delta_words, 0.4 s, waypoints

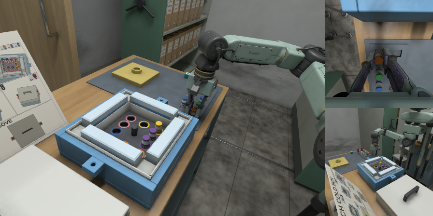R 169 413 570, 0 100 0, -88 0 47, 20. Base. Camera 1260, 8 58 81, 99 -13 0

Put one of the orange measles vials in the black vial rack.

R left 17 up 77 near 21 close 6 B500500500
